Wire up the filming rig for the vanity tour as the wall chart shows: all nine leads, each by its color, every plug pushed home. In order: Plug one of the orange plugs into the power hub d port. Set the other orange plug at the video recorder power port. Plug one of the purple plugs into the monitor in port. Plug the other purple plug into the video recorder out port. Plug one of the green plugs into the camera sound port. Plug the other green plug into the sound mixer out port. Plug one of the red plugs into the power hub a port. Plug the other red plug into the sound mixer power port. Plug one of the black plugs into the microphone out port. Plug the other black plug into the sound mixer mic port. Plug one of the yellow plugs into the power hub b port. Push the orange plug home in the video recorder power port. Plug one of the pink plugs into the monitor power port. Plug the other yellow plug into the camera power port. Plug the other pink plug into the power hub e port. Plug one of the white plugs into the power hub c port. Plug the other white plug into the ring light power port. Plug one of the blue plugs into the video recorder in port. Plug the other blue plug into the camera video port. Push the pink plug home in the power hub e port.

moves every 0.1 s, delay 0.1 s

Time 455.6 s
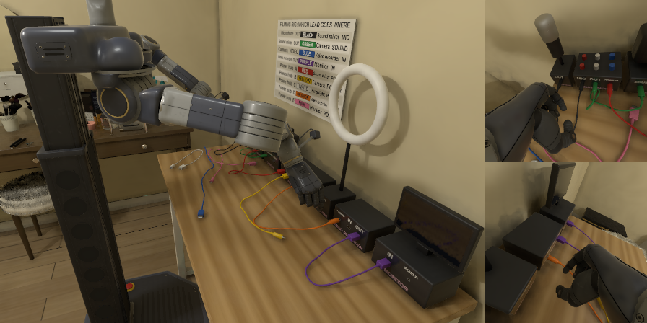C525 R553623442525596510537500407013t515527624i516567626m507544574r490540566l479539560e508547395 L485617575518595474446488417009t517471607i518436608m506456574r490460566l479461559e397526591

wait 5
R499500500
hold
hold
hold
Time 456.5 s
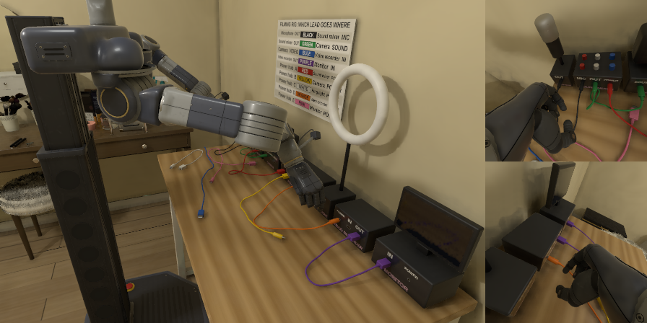C525 R553623442525596510537500407014t515527624i516567626m507544574r490540566l479539560e508547395 L485617575518595474446488417009t517471607i518436608m506456574r490460566l479461559e397526591

Rt500499501i499502500
Rt500491502i499511501
Rt500477502i499525501
Rt500468499i500530499
Rt501470497i501527497
hold
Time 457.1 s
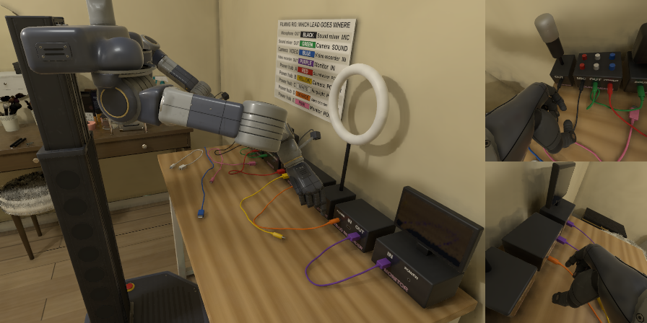C525 R553623442525596510537500407054t515501626i515595626m507544574r490540566l479539560e508547395 L485617575518595474446488417009t517471607i518436608m506456574r490460566l479461559e396526591

Rt500492498
hold
hold
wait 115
R501499498t500509502i500489502
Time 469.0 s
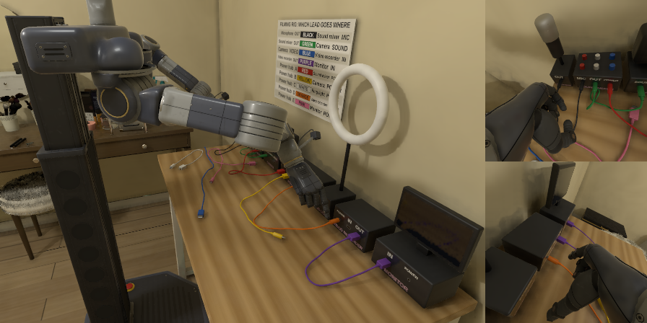C525 R553623442525596510537500407072t515488623i516606624m507544574r490540566l479539560e508547395 L485617575518595474446488417009t517471607i518436608m506456574r490460566l479461559e396526591

R503499496t500516501i500482498
R506500493t500515499i499484496
R508502491t500511495i500487487
R512505489t500509489i501488485
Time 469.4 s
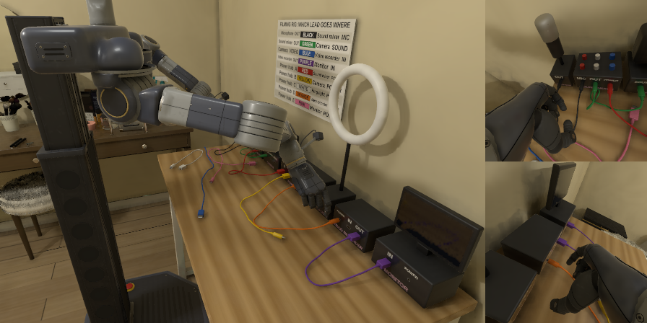C525 R556624440525596510537500407044t515505623i515585619m507544574r490540566l479539560e507547393 L485617575518595474446488417009t517471607i518436608m506456574r490460566l479461559e396526591

R515507488t500511484i501489488
R516507488t501510487i501490495
R515508489t501512492
R512509492t501510497i500495500
